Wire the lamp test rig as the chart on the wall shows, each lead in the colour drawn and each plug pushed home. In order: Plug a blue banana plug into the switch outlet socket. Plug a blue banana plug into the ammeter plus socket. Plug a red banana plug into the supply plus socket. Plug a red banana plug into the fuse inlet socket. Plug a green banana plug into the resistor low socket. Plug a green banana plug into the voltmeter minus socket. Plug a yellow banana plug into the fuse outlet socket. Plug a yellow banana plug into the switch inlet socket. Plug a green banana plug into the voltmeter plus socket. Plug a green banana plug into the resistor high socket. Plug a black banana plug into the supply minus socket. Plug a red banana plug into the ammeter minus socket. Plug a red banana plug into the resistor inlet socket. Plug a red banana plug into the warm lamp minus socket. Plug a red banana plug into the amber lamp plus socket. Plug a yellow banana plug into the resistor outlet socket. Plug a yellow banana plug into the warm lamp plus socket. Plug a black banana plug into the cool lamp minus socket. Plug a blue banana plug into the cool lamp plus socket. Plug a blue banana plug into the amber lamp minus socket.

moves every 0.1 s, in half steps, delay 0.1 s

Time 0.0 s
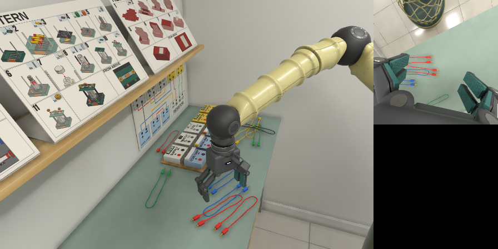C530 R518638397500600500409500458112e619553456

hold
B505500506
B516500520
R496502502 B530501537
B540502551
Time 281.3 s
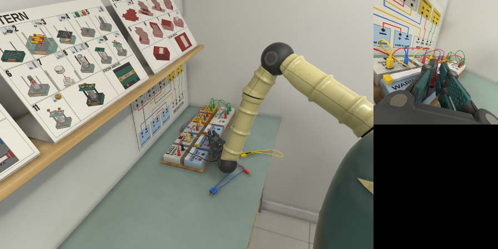C530 R521682537479500598598501521011e577570488

hold
hold
R500500500500500500514
R500500500500500500511
hold
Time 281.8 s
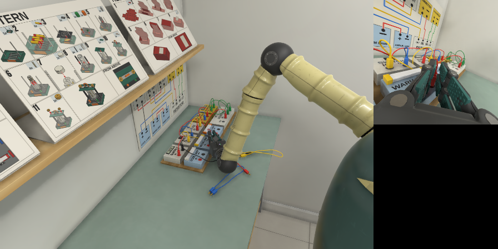C530 R521682537479500598598501521011e577570488

hold
hold
R500500498
R501500494498500500500
R504498483
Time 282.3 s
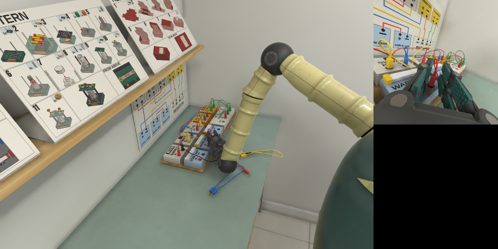C530 R521682537479500598598501521022e577570488

R507490469e488482479
R509482455e471466455
R510472443498500498500e477456452
R512460440490498497500e509442469
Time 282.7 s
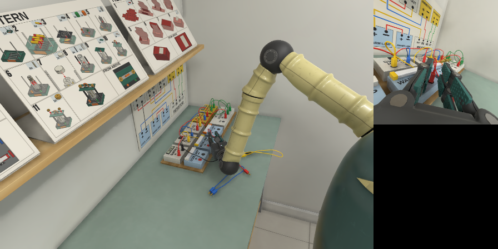C530 R523680529479501598598501521022e573563480

R514452444481498496505e538424482
R515440456471496493500e573404488
R512430463461494490500e610386490
R524436461452492487500e634388496
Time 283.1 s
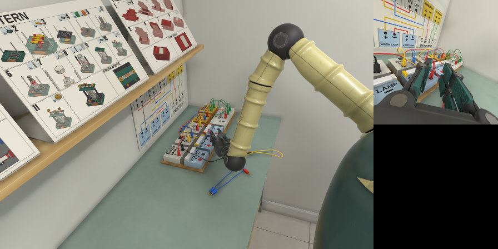C530 R525668518477519595597500524027e588543477

R542454455448490485500e645404503
R550476455446490486500e639426505
R551494454446490484503e629446506
R551504452446490482500e617460506
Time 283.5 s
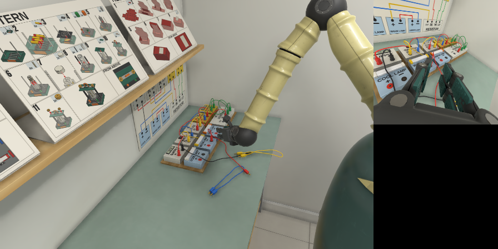C530 R535660509475555579595500530028e617526478

R551510452446492482500e603472503
R550522457446492482500e583484505
R544532461448490479503e566500515
R537542468448490479500e554524539
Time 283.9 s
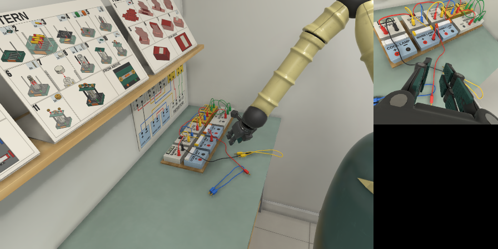C530 R545663500479581554593500536030e632523478

R531552473448490479500e551554565
R524564481450490479500e541582586
R519574490452492479503e528602594
R510572497460494480500e509598582
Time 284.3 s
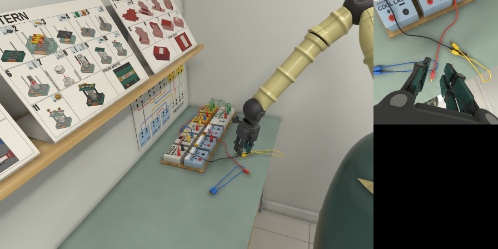C530 R552676493493599515590500543035e643538495

R502566502470494485500e494584561
R498550500483496492500e488560539
R498536498492498497500
R500520498
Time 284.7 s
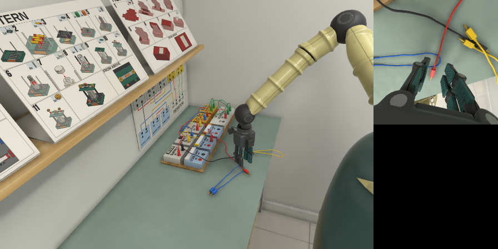C530 R553689494503600496588500547036e641552505

hold
hold
R500500500500500500486
R500504498
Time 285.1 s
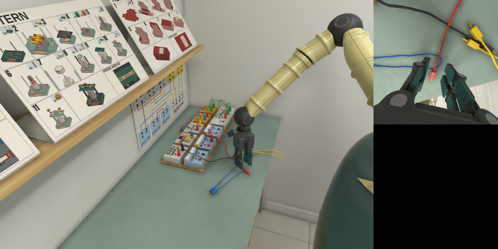C530 R553691494503600495588500547036e640552505

R500508498
R500508498500498500500
R500508498
R500510498
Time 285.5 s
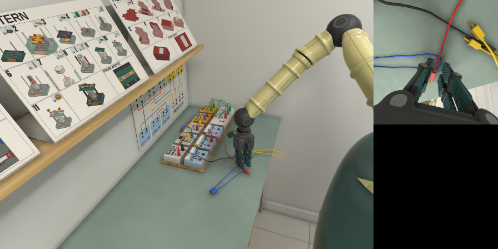C530 R553692493503600495588500547022e640553506

R500510498
R500510500
R500510500
R500510498
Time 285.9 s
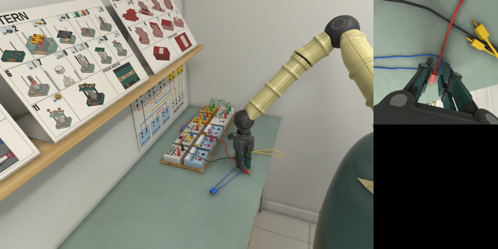C530 R553695493503600495588500548022e638554506

R500510498
R500510498
R500510498
R500500500
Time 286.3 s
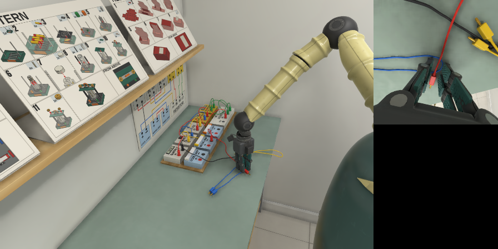C530 R553696493503600495588500548022e637555506

hold
hold
R500500498
hold
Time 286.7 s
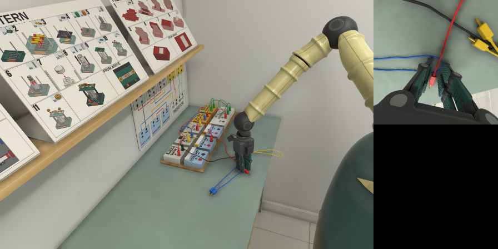C530 R553696493503600495588500548022e637555506

hold
R500500498500500500478
hold
R498500500
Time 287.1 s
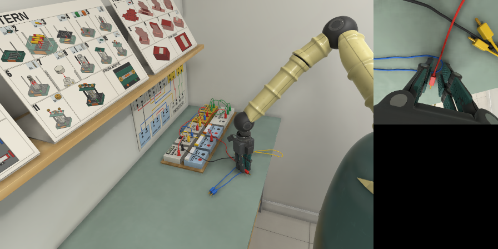C530 R553696493503600495588500548019e637555506

R498500500
hold
hold
R500482500
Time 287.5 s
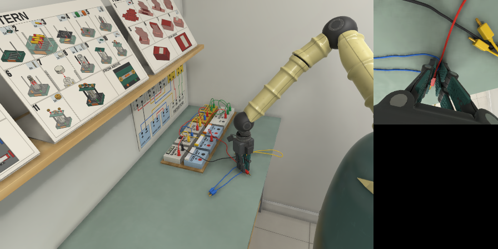C530 R553696493503600495588500548011e637555506

R498462500
R496442502504496502500
R493428509508492503500
R484420520515484508500e535458474
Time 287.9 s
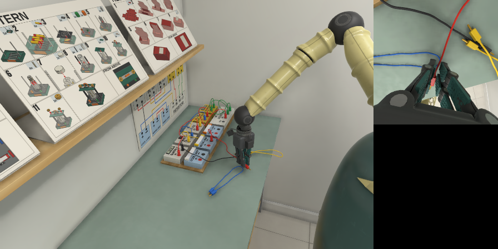C530 R552687494502600497587500549011e640550504

R475420529522476514500e537458474
R472428537526470519500
R470436541531466525500
R471448545531464531500
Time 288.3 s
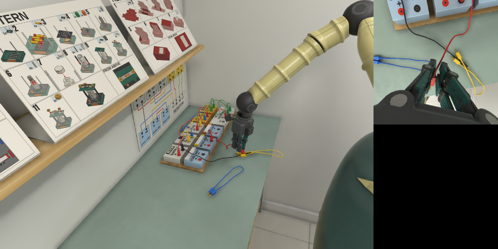C530 R547670501488598513576500565011e648541498

R473456549530462533500e560494496
R476466555528462535500e570516511
R478476557524462538500e579536522
R480482556520462538500e588562533
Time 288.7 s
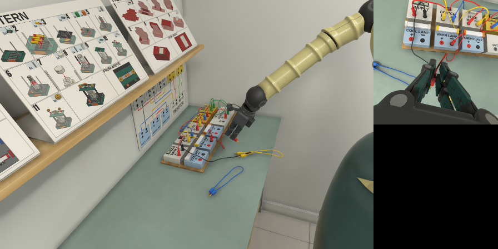C530 R541661512459587526554500584011e660539497

R480484558518462540500e595584542
R480488562517462542500e593600544
R483492564513462543500e583604542
R487498566509460543500e564596535
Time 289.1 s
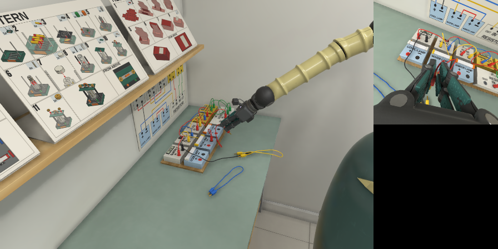C530 R536658527425564518524501597011e682560506

R489500568507462546500e539582530
R492504573503462548500e513574529
R492512573501462544500e490580535
R494522573496464543500e470584539
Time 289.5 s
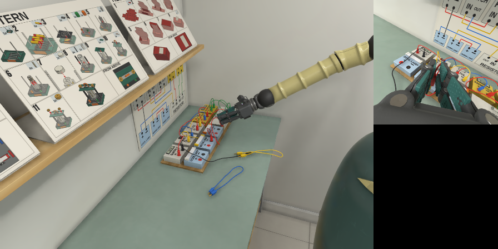C530 R533658542407536494494501600011e684574513

R495530571494466541500e454590541
R495542565494470535500
R492554557493478527500
R492558539496486519500
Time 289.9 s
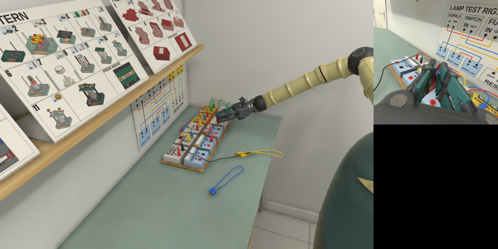C530 R532667557405511471471501596011e671592521

R496556519497494510500
R499544506498498504500
R498528500
R498514498
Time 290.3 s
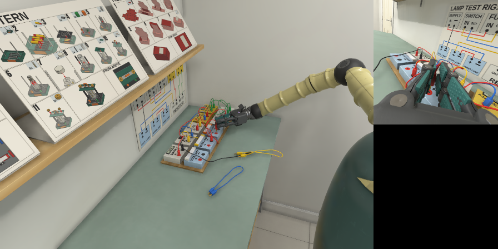C530 R532676560405506468468500595011e666600523

R500506498
hold
hold
hold
R498500500
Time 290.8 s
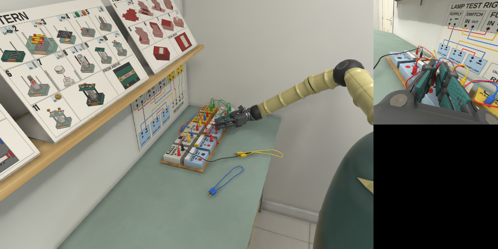C530 R531677560405506468468500595011e665601523

R496502500
hold
R498502500
R500502500
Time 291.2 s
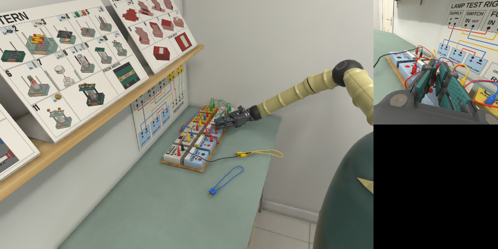C530 R531678560406506468468500595011e664601523

R500504498
hold
R498502500
R500504500
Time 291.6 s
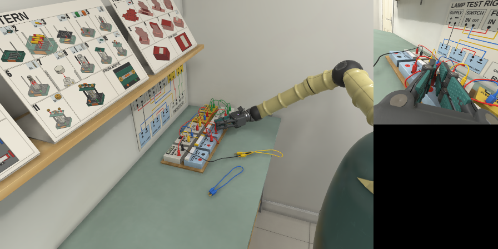C530 R531678560405506468468500595011e664602523

R500506500
R500510500
R500512500
R500512500
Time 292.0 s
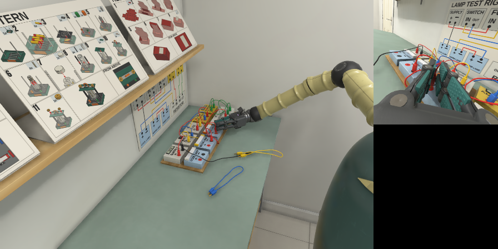C530 R531680560406506468468501595011e664603524

R502512500
R500516500
R500518500
R498516500
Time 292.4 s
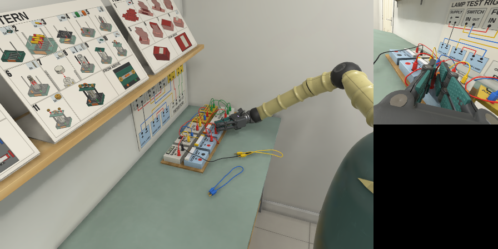C530 R531681560405505468468500595011e663605524

R498514500
R498500500500500500500
hold
hold
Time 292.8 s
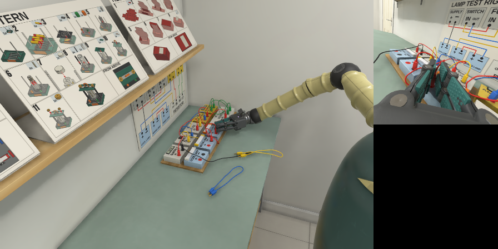C530 R531682560406505468468501595011e663605524

hold
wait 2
R500500500500500500500
hold
hold
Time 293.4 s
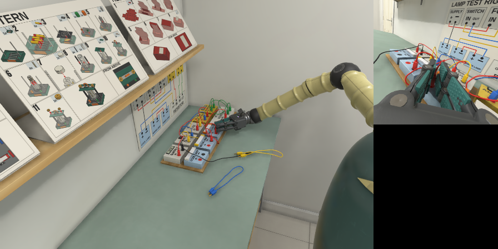C530 R531682560406505467467501595011e663605524

hold
R498500498500500500514
R498500498500500500511
hold
hold
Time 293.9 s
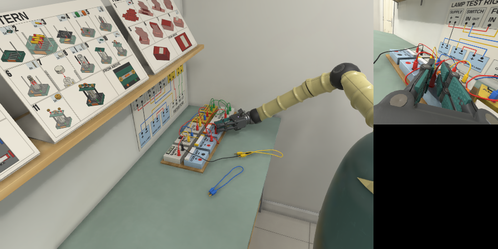C530 R531682560406504467467501595022e663605524

R500498500
R502498502502500498500
R506498503502502498500
R519492506
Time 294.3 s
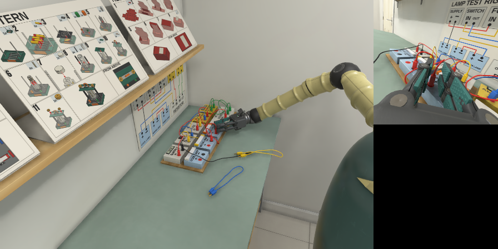C530 R531682560406505468468501595022e663604524

R533488509
R535486510500500498500
R531486507502502498500
R529484505503510494500
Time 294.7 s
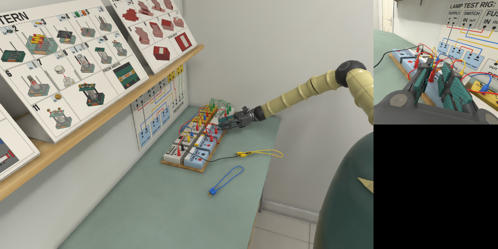C530 R538679563405506469469501595022e668602523

R529482505503518488500
R528474503504528479500
R526474501505536473504
R522470502503542470500e575446468
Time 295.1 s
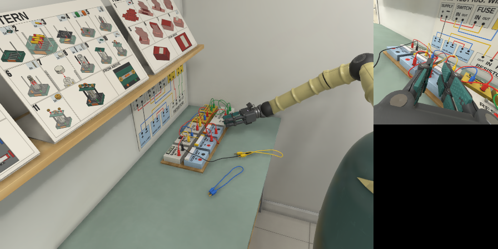C530 R544675564403518486486501599022e679594520

R518468502500544466500e569450467
R516466500498546466500e557460470
R512464499494546466500e548478477
R508464495490546465500e535496486
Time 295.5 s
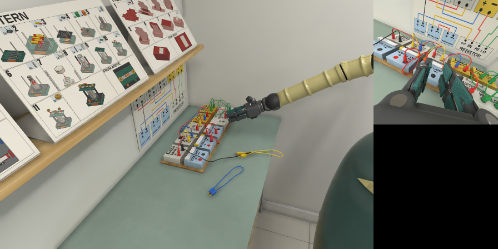C530 R549668564411541518520501598026e694585513

R508462495488548467500e513492493
R506470483484546467500e489472495
R504472477485548469500
R501478472481548472500
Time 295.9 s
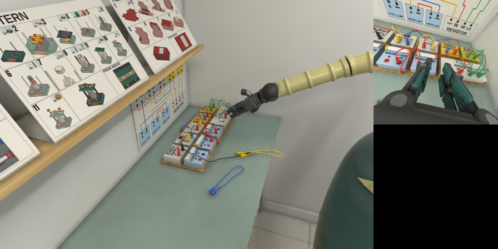C530 R551661562434564540553501585026e698582511

R503484470479548474504
R503492468475548474500
R503498468473546477500e421446498
R501500468472546479500e426458500
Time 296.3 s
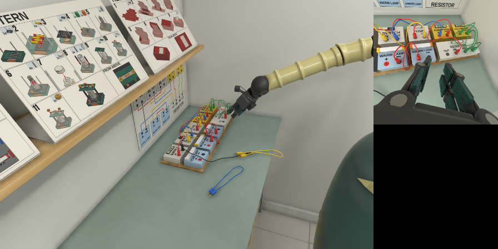C530 R552658555464581546580501560030e686569510

R503502470470548483500e429464497
R501504470468548485500e438476499
R501504470466548487500e444488502
R501504470467548491503e456496505
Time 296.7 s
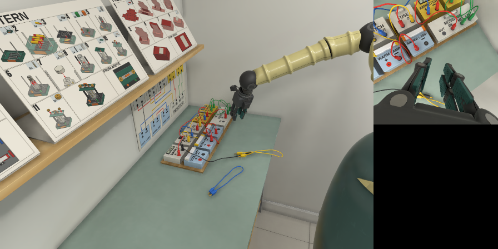C530 R554658548489593534596501528030e672562509

R501506472469548495503e468502505
R503506472474546499497
R503508472478546500500
R505508471486548501500
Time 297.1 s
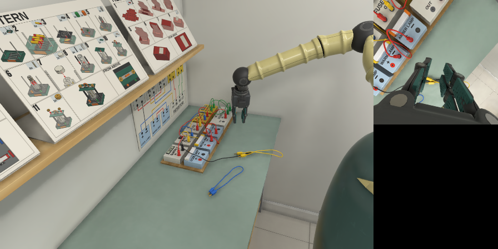C530 R555659542501599515600500493030e666561510

R507508469494548501500e494492497
R507510469498546500500e494492497
R505512469498546500500
R505514471500546500506
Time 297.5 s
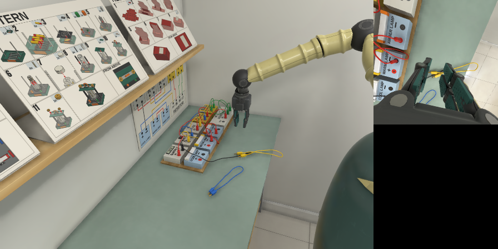C530 R556662535504599510591500458030e664559509

R505514471500546500503
R505518471500546500500e488492497
R503522474500546500500
R505526475498546500500
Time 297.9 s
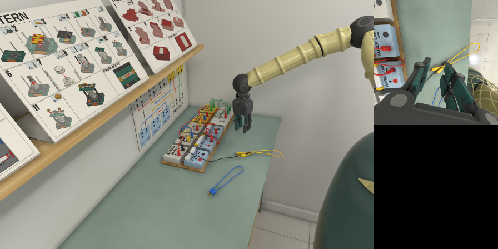C530 R558666528507599507567500425033e660556508

R506526477498546500500
R504524479500546500500e484496498
R502526482500546500500e482500500
R503530486500546500505e480500500
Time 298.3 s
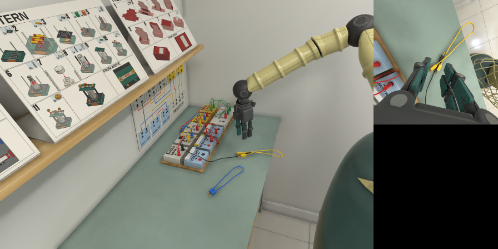C530 R559671524509599504540500408033e658555507

R503530490500546500503e480500500
R503532492500544500500e480504502
R501532494500542500500
R500532496500534500500
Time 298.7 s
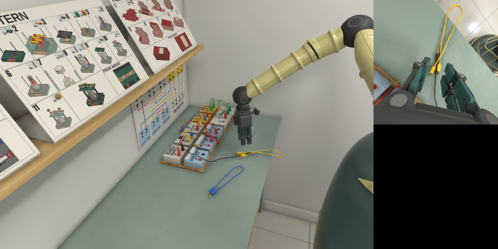C530 R559679522510599501506500400036e653555507

R500532498500524500500
R500530498500512500500
R500528500500504500500
R500518500500502500500
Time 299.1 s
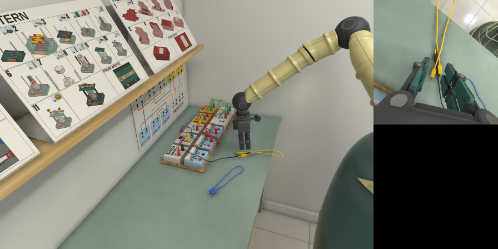C530 R559686522510599499491500400036e649556508

hold
hold
R500498498500500500486
R502502500494500501500
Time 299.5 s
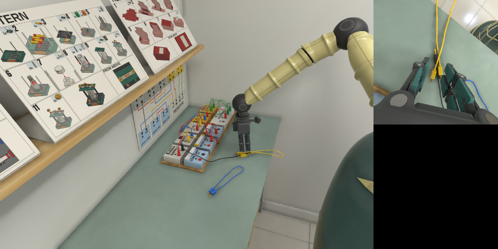C530 R559687522510599499490500400036e648557508

R502506502486500501500e522532518
R502510504484502502500
R502512502486502501500
R502510500492500501500
